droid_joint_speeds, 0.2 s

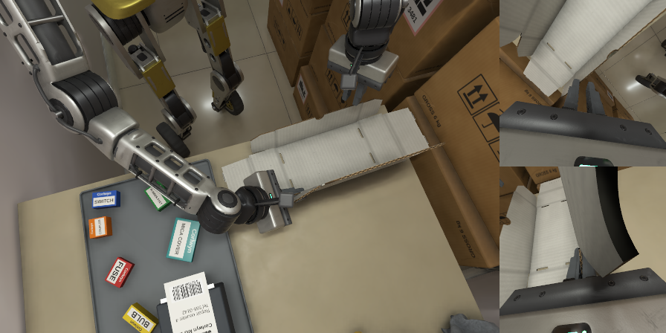R joints 41 17 -33 51 82 -57 -71, 600 -95 36, 33 72 -61, 91 -42 0, 3. L joints 48 21 -50 86 38 -96 -38, 527 124 100, 24 1 -97, -96 -15 -23, 15. Torso joints 466. Base. Camera 607 -250 642, -20 19 -96, 67 74 1

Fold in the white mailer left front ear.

[0.00, 0.00, 0.00, 0.00, 0.00, 0.00, 0.00, 1.00, -0.20, 0.13, 0.28, 0.17, 0.00, 0.07, 0.52, 0.87, 0.000, 0.000, 0.000, 0.00]
